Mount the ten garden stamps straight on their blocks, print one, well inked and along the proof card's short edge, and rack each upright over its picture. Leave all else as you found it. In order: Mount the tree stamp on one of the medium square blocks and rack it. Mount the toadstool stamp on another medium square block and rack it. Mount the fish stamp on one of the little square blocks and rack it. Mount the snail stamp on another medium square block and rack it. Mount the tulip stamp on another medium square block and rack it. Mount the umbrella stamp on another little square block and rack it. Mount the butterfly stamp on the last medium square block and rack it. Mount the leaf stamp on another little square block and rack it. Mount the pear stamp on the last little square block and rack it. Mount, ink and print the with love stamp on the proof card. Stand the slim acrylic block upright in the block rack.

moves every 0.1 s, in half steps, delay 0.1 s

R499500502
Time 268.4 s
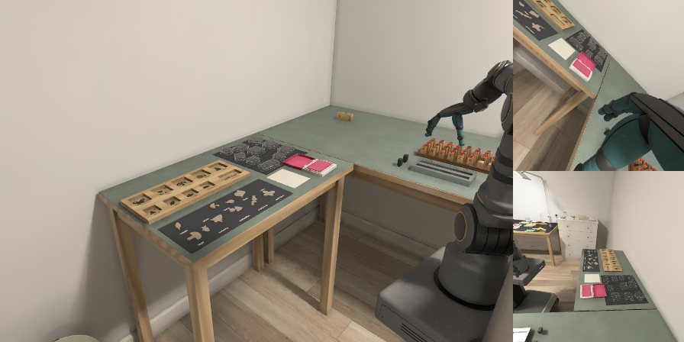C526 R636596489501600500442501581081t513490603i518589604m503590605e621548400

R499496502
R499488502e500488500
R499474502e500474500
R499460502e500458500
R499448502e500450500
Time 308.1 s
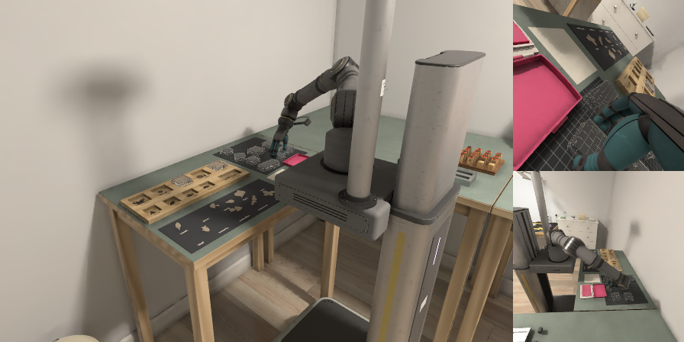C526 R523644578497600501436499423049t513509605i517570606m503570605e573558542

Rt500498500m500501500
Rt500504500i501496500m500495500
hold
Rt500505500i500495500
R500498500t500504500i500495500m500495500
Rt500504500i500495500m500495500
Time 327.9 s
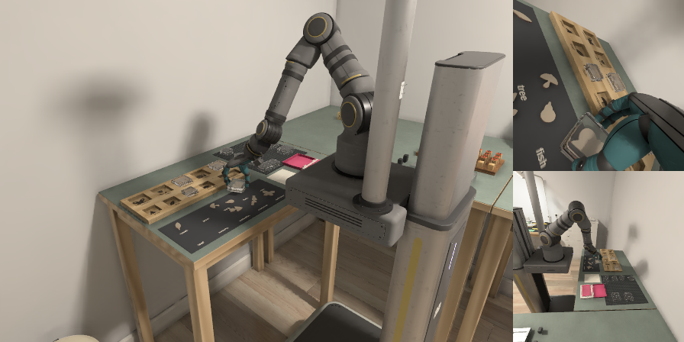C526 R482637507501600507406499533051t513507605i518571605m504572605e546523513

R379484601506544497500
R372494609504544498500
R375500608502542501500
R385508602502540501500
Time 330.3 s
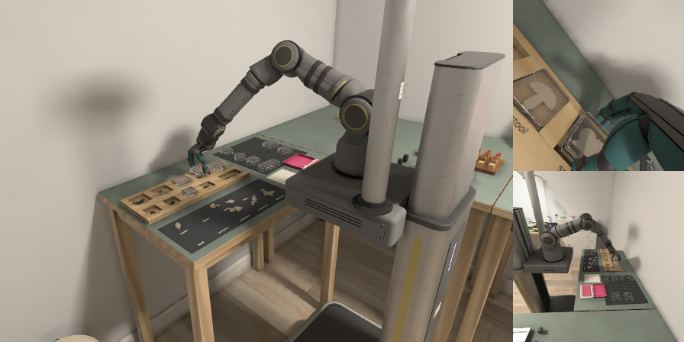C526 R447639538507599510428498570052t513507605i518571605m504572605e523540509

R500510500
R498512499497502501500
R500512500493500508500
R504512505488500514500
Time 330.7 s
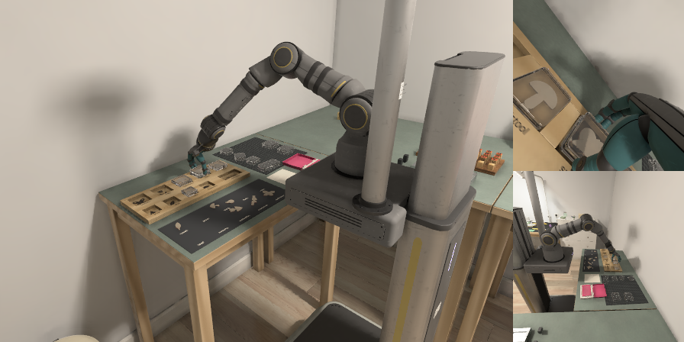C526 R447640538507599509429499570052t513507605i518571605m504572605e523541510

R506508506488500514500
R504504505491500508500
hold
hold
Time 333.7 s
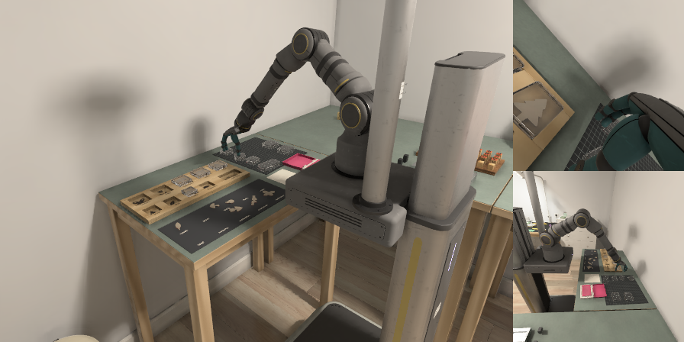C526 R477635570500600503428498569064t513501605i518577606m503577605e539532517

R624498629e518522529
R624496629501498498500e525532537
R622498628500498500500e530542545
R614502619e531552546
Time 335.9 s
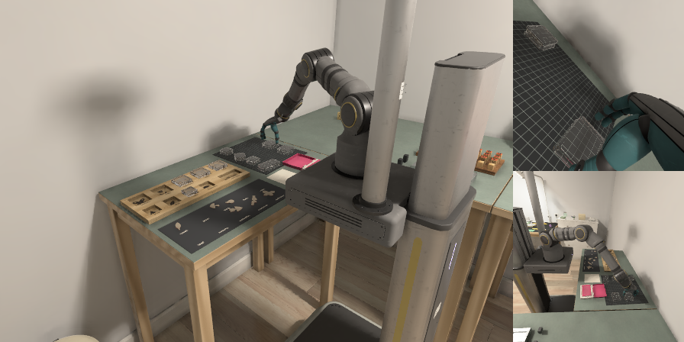C526 R514640609501600503426498568064t513501605i518577606m503577605e547548530

R499520502
hold
R500506500
hold
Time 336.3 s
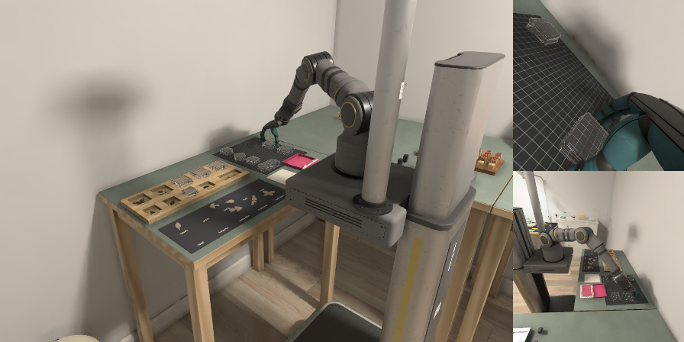C526 R514644609501600503427498568064t513501605i518577606m503577605e548551531

hold
Rt500502500i500498500m500497500
Rt500504500i500496500m500495500
hold
Rt500504500i500496500m500495500
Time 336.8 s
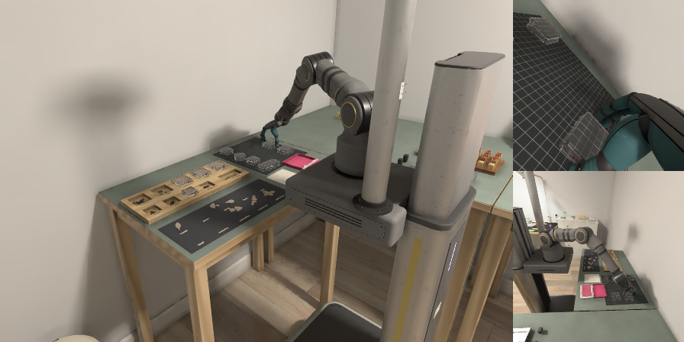C526 R514644609501600503427498568059t513503605i518575606m504574605e548551531

Rt500504500i500496500m500495500
Ri500496500m500495500
Rt499499500i500496500m500501500
Rt500503500i500499500m500499500
Rt500508500i500497500m500498499
Rt500513499i500495499m500496499
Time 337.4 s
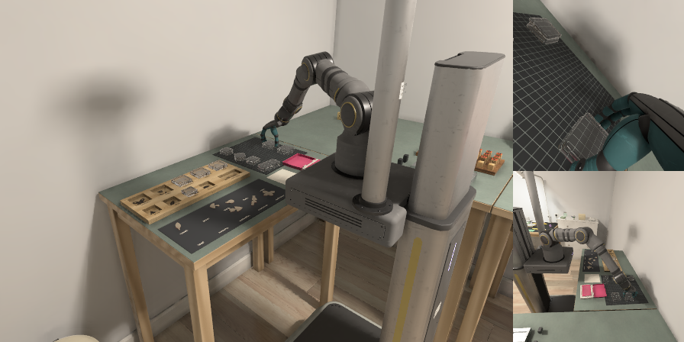C526 R514644609501600503427498568053t513506605i518571606m503571605e548551531

R500496500i500494500
R500480500t500512499i500493499m500495499
R500458493
R491438460500490500500
R481430417500480500500i499493500
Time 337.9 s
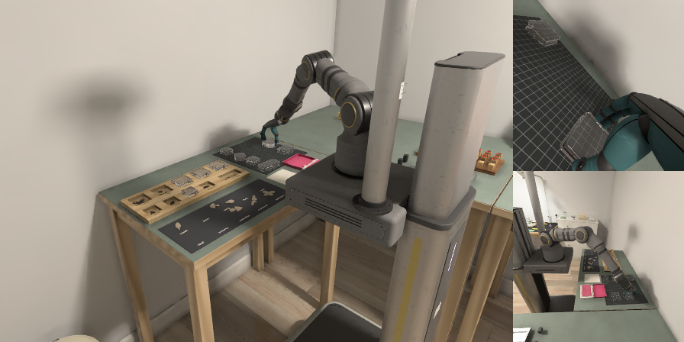C526 R514641609501600503426498568051t513507604i518571605m503571605e548549531

R466444372500468500500
R459468340500460500500e519400447
R452490322498456499500e520418449
R451500317498454499500e518432453
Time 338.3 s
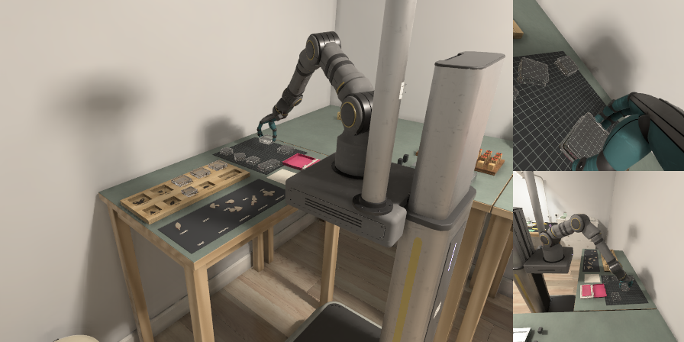C526 R510632593500600504418498557051t513507604i517571605m503571605e550533524

R451502317498454499500
R453504318498454499500
R455502317498452499500
R461502316498452499500
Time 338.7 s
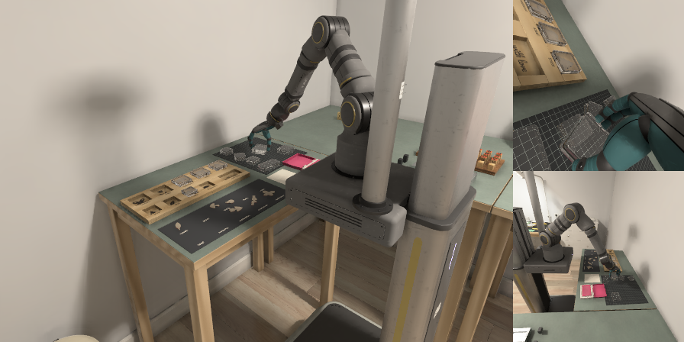C526 R502632565499600504406498535051t513507604i517571605m503571605e553523517

R461500316498452499500
R459498315497454501500
R456498313497454501500
R454498312497454501500
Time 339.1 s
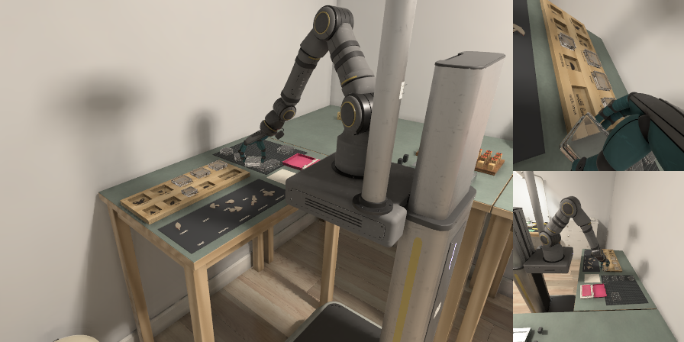C526 R496632536499600504401498510051t513507604i517571605m503571605e553518510

R453500313498454499500
R454500316500454500500
R456500329500456500500e447492439
R462502346500460500500e446496434
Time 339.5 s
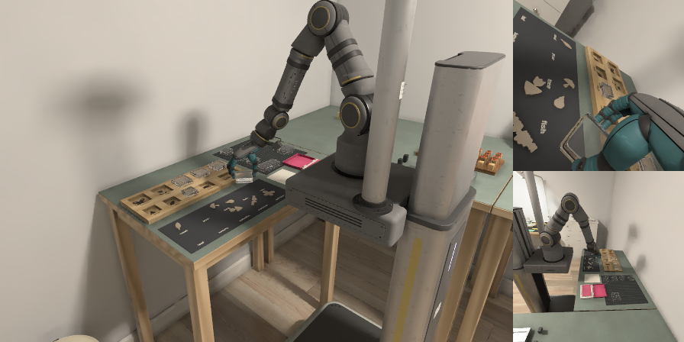C526 R488632506498600503401498485051t513507604i517571605m503571605e547515502

R470500381498470499500e454498439
R482500416498478499500
R490498453
hold
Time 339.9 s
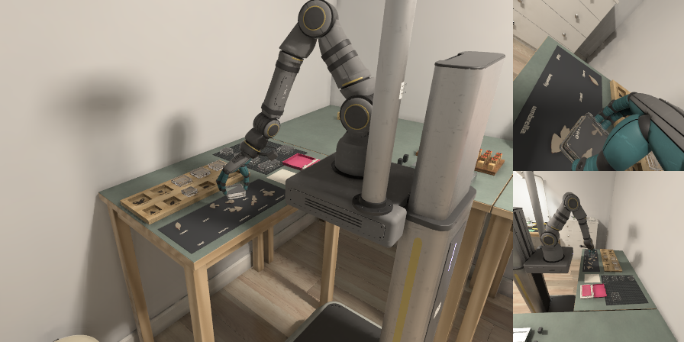C526 R483632485498600503406499466051t513507604i517571605m503571605e539514492

hold
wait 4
R501500503
hold
hold
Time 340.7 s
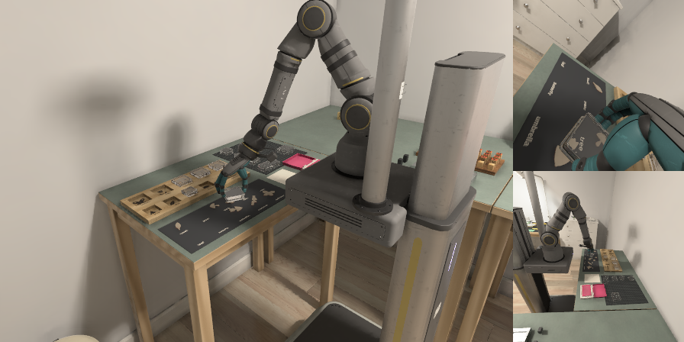C526 R482632482498600502407499464051t513507604i517571605m503571605e539514491

R504518500
R508536498500498500500
R508550498e452530495
R505552499e449532489
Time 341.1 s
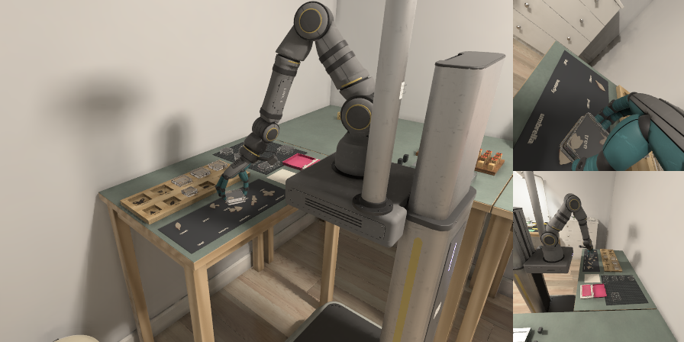C526 R483636482498600502407499464051t513507604i517571605m503571605e537515492

R504544500e453530485
R504534500
R503520499
R503508499502500501500
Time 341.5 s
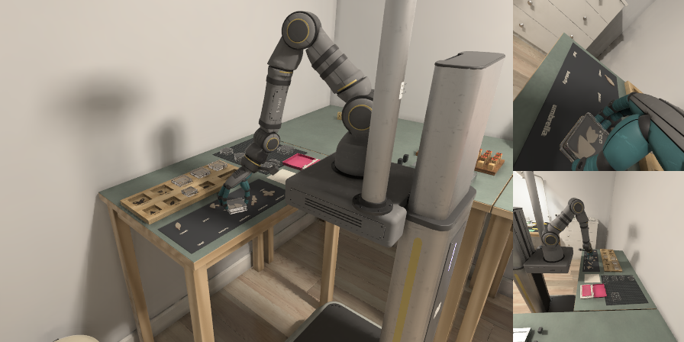C526 R483643481498600502407499463051t513507604i517571605m503571605e529520490

R502486501503500502500t502511500i500493500m500495500e507488481
R498466503505502503500e520474465
R469444514508518502500e527466446
R432434530510536503500e522470434
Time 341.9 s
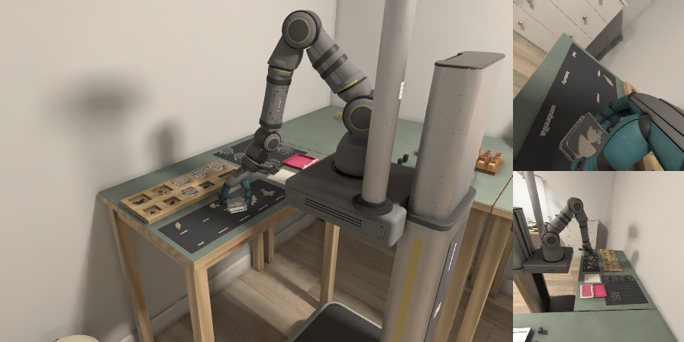C526 R483641482497600504407499464052t514506605i517571605m503570605e529519488

R389450549511556502500t499512499e489494422
R359472560511570502500e456526412
R342486566508578502500e435552412
R334490568505582503500e427570426
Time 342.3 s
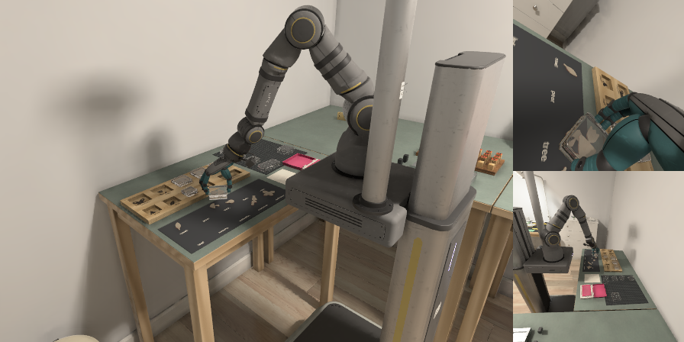C526 R466634489499599510400500493051t513506605i517571605m503570605e529517477

R333492570503582502500
R334496571503582502500e422596494
R340502569503580502500e425608530
R349504570502576504500e431626552
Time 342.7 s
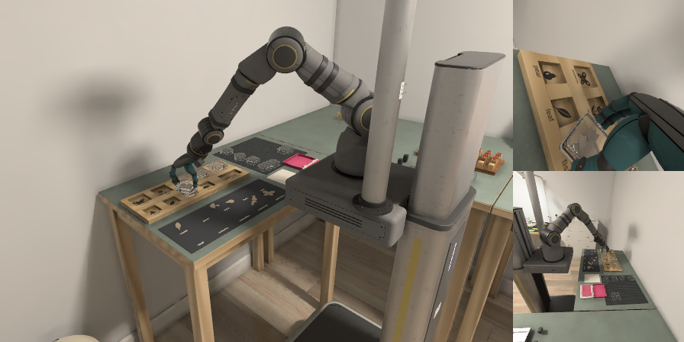C526 R439633499505599511407500537051t513506604i517571605m503570605e517529470

R379514562502564504500e443630555
R414526549501548503500e457626542
R451532532501528503500e473594526
R478530518501514503500
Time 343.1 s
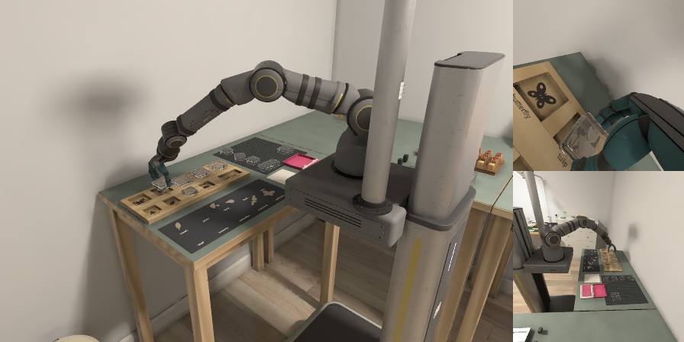C526 R420636508508599510424499566051t513506604i517571605m503570605e507549478

R493520508
R500510504
hold
hold
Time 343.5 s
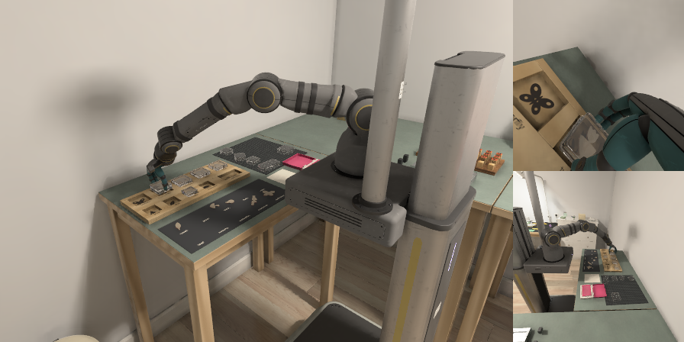C526 R418639509507599510427498568051t513506604i517571605m503570605e505556479

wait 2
R500500500501500498500
R501502498
R500506496502500497500
R500508496498500499500
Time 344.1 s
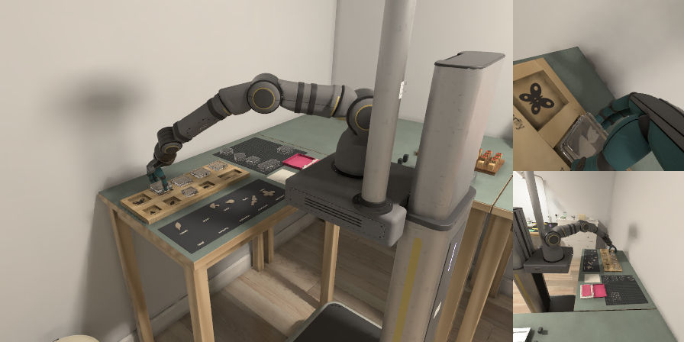C526 R418640509508599511427498568051t513506604i517571605m503570605e505557479

R503510499493500505500
R504510505486500513500
R506506506
hold
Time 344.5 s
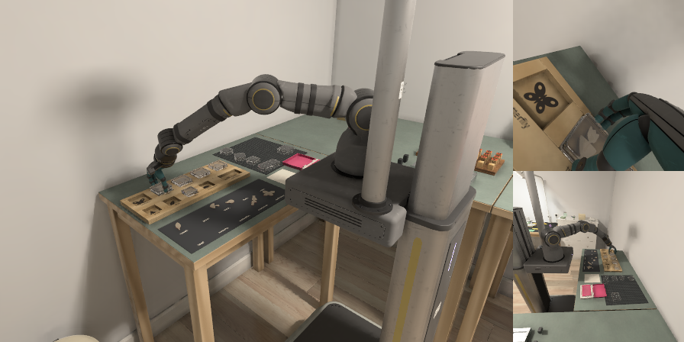C526 R418641509506600508427499568051t513506604i517571605m503570605e505557480

hold
R503500502499500502500
hold
hold
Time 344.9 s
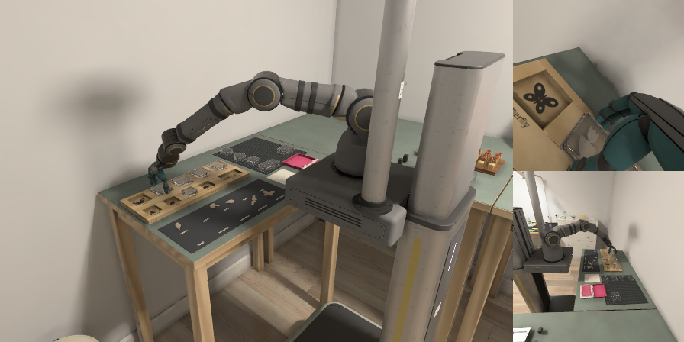C526 R418642509503600505427499568051t513506604i517571605m503570605e506555481

hold
Rt500506500i500497500m500498500
Rt500499500i500499500m500499500
Ri500501500m500501500
Rt500498500i500502500m500502500
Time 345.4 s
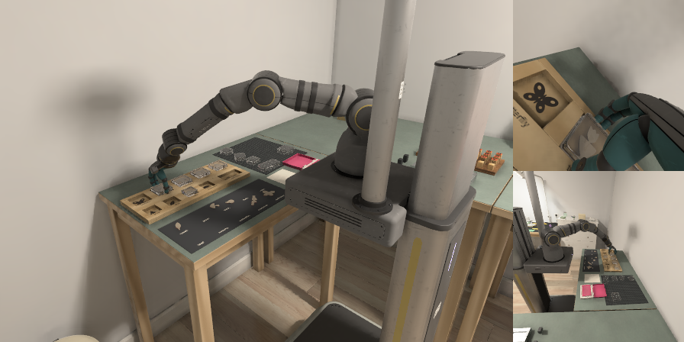C526 R418642509502600505427499568053t513506604i518571605m503571606e506555481

Rt500498500i500503500m500503500
Rt500497500i500503500m500503500
Rt500496500i500504500m500505500
Rt500497500
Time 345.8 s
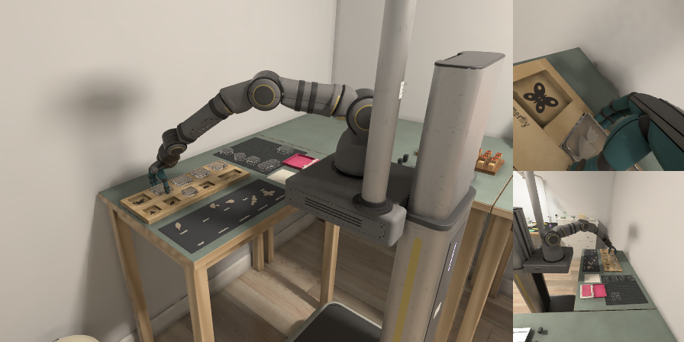C526 R418642509502600505427499568058t513503604i518574606m503574606e506555481

Rt500499500i500503500
hold
R501486503
R501466503
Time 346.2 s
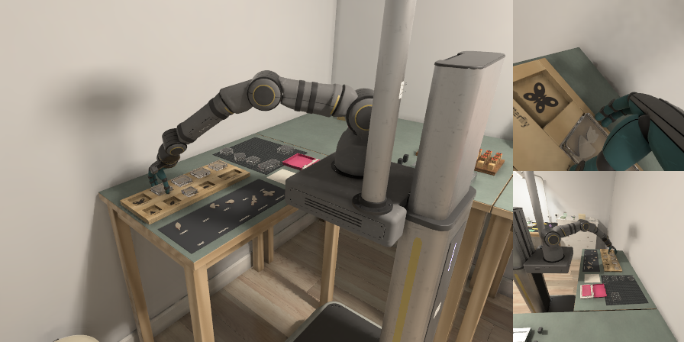C526 R418642509502600505427499568064t512501604i518577606m503577606e506555481

R499432502
R500394500
R501380498
R503392499
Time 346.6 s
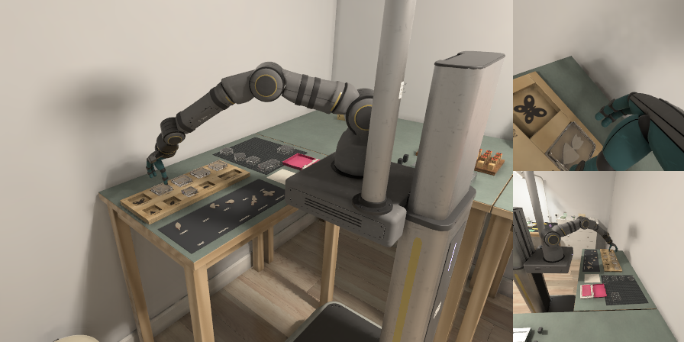C526 R418631509502600505427498568064t512501604i518578606m503577606e507550481

R502426501
R502460501
hold
hold
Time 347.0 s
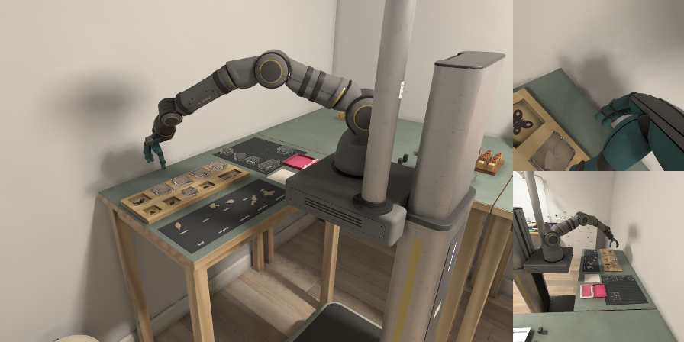C526 R418619509502600505427499568064t512501604i518578606m503577606e510542482

hold
hold
R501498505500498500500
R500496516503496502500e500500496
R499492541510492506500
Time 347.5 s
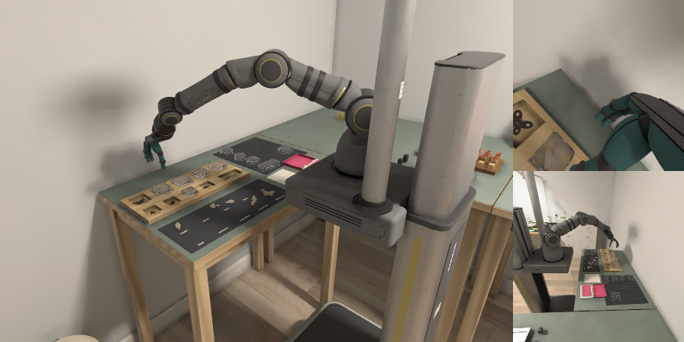C526 R418619509502600505427499568064t512501604i518578606m503577606e510541482

R498488571519486511500
R501480602529478514500
R508474627537470517500
R521470644540460514500
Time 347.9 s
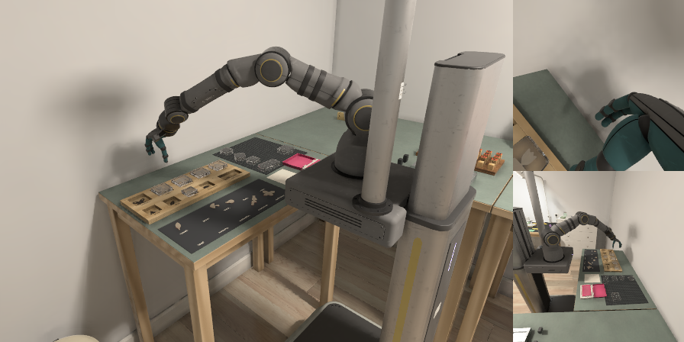C526 R417617521496599516422487561064t512501604i518578606m503577606e511541483

R540468650543452509500
R567470652540446502500
R597476644534440494500
R630482631524440486500e527470529
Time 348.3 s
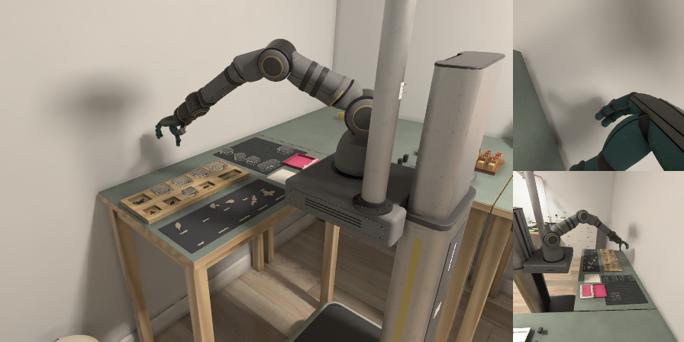C526 R424612546485592536410472533064t512501604i518578606m503577606e514537487

R663490610513440477500e530468531
R691496585500444472500e531468527
R713500559488450468500e532470525
R724496532477458468500e531472522
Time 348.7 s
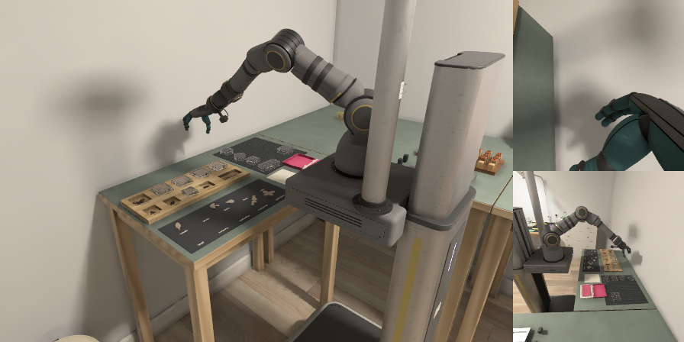C526 R450610564483591538402482500064t512501604i518578606m503577606e518532492

R722492508469466470500e530474520
R706486487464474475500e528478516
R682482473462482478500e523482513
R648480468466488483500e520486509
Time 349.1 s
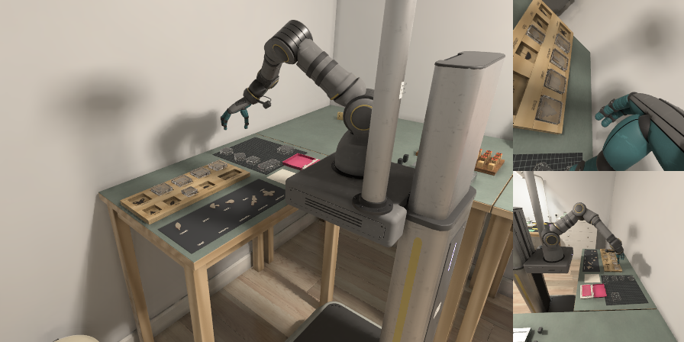C526 R485609565492597521402495483064t512501604i518578606m503577606e524527495

R611482472472492488500e514490508
R570486478481496493500e509494505
R537492489489498496500
hold
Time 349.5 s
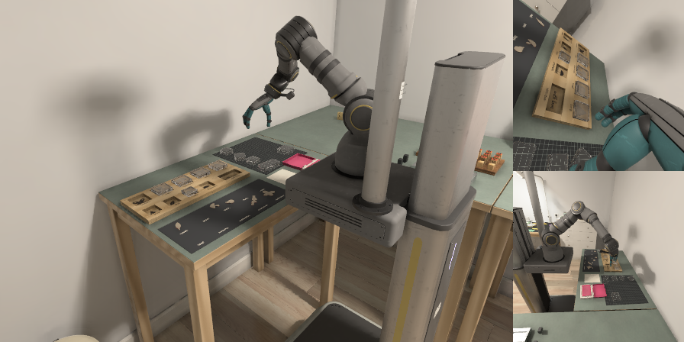C526 R503606559497600506402498479064t512501604i518578606m503577606e526525496

hold
hold
hold
R491510508
R479526520498500499500
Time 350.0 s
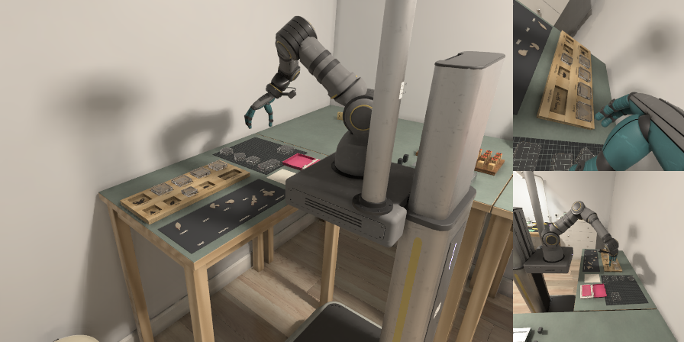C526 R504606559498600505402499479064t512501604i518578606m503577606e526525496

R457552542497500501500
R437578561
R424600576497500501500
R419612580
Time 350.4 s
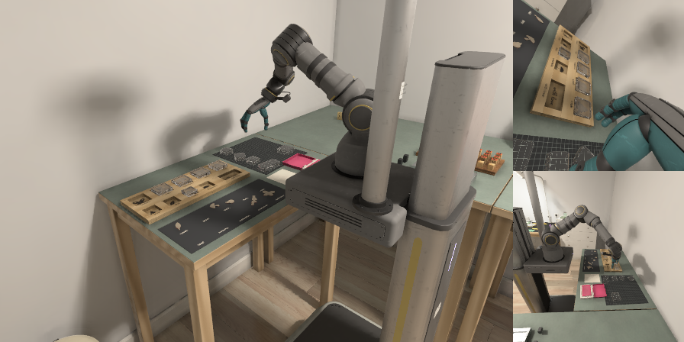C526 R499613564498600504402499479064t512501604i518578606m503577606e524532502

R425614574e493628577
R435608560
R454588540
R473564523
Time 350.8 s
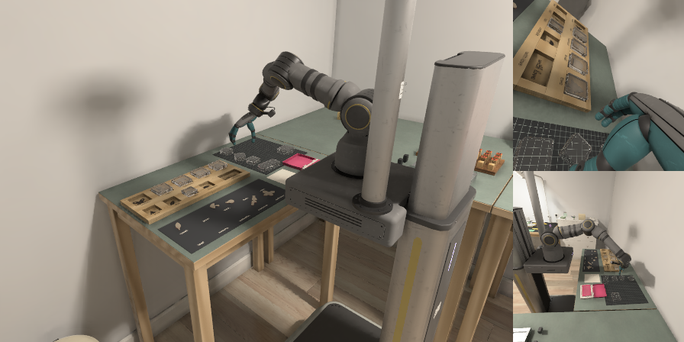C526 R487630576499600502402500478064t512501604i518578606m503577606e522551514

R487536511
hold
R499506502
hold
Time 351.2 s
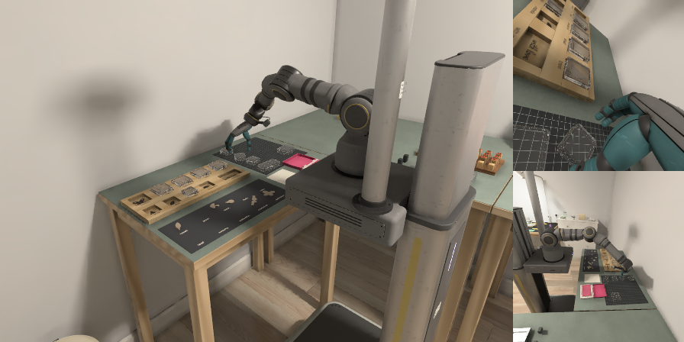C526 R483638579498600503402499478064t512501604i518578606m503577606e523559518

hold
hold
R501508498t500505500i500496500m500495500
R501518498
R504524498t500505500i500496500
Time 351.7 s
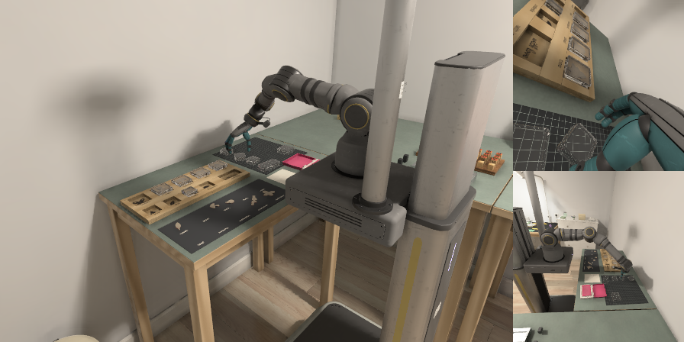C526 R483639579498600503402499479063t512502604i518577606m503577606e523559518

R503524499t500501500i500501500m500500499
R501518498t500505500i500498500m500498499
R501512498t500502500
R501506498t500502500i500499500m500499500
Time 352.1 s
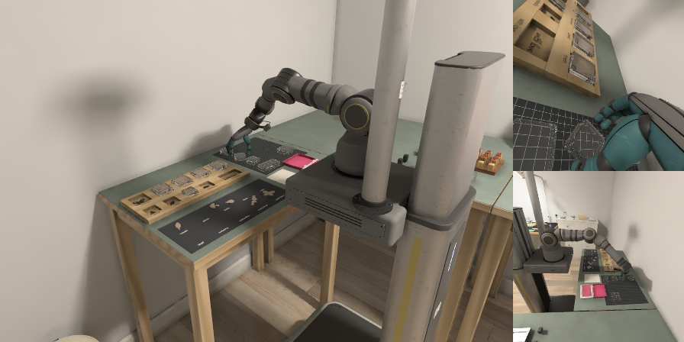C526 R483643579498600503402499479055t513506604i518575606m503573605e524561519

Rt500506500i500496500m500497500
Rt500499500i500499500m500500501
R500500500
Rm500501500
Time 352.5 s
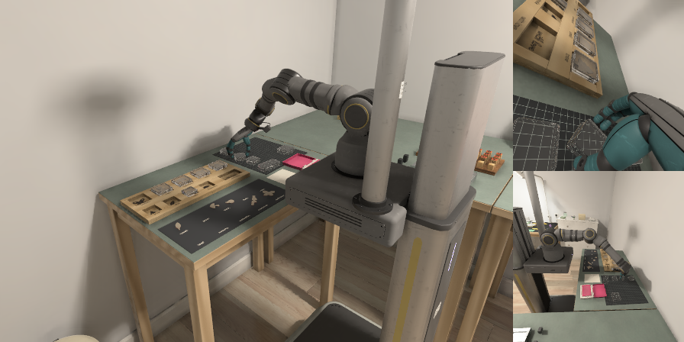C526 R483644579498600503402499479050t513509605i517571606m503571605e524562519

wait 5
R501498498t500505500i500496500m500495500
hold
Rt500505500i500496500m500495500
R500500500t500504500i500495500m500495500
Rt500504500i500495500m500495500
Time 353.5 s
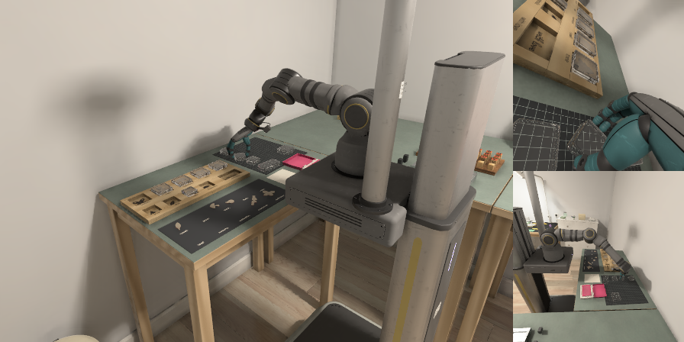C526 R483644578498600503402499479042t513512605i517567606m503566605e523562518

Rt500504500i500495500m500495500
Rt500499500i500497500m500501500
Rt500504500m500499500
Rt501509499i500495499m500498499
Rt501513498i500493499m500496499
Rt501511498
Rt501512498i500492498m500495499
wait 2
R502490501i500492499
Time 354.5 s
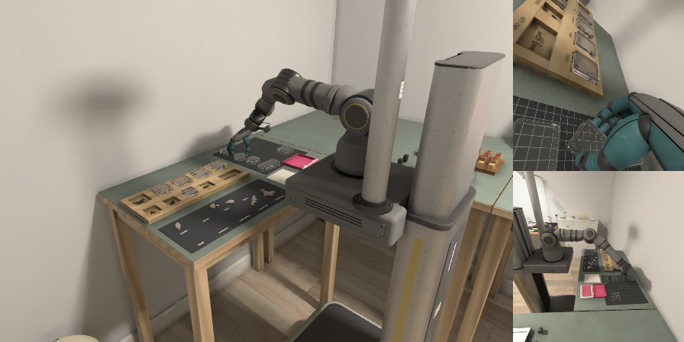C526 R483644578498600503402499479037t513514604i518563605m503564605e523562519

R502474501
R498452483
R491434451e473430450
R483436409e461412420
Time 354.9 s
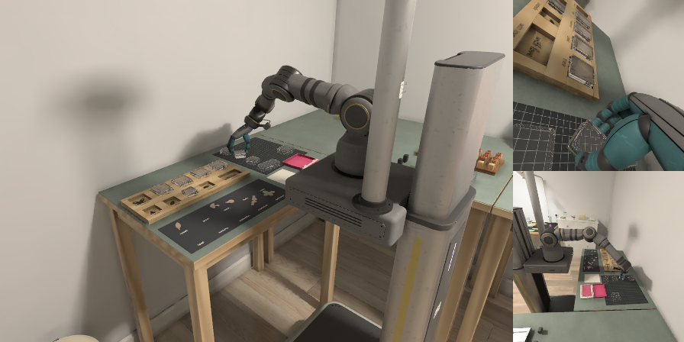C526 R483638576498600503402499479037t513514604i518563605m503564605e522556516

R477458369e458408397
R474480344e466412388
R473494330e476418385
R471498326e489426387
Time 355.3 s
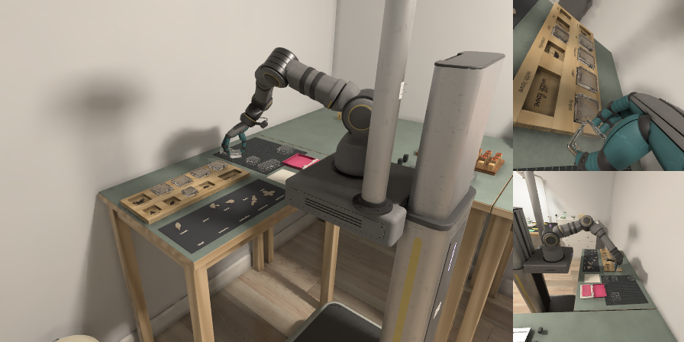C526 R479633558498600504402498479037t513514604i518563605m503564605e517545503

R468500327498498499500e499436391
R466502328e507442396
R467500326e516446401
R468498324e525448404
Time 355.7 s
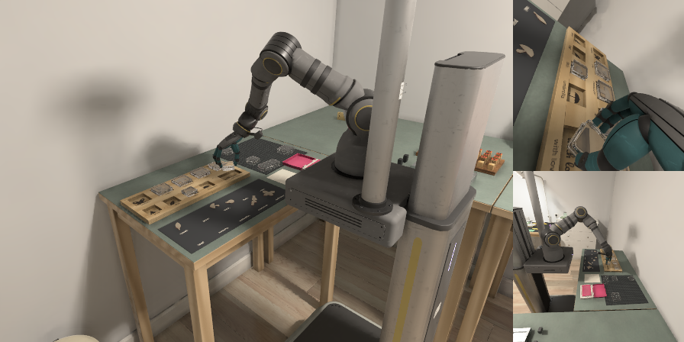C526 R474633530498600504402498479037t513514604i518563605m503564605e516534485

R469498325e531452410
R471498333e533462420
R474498349e531468430
R479496377e527478446
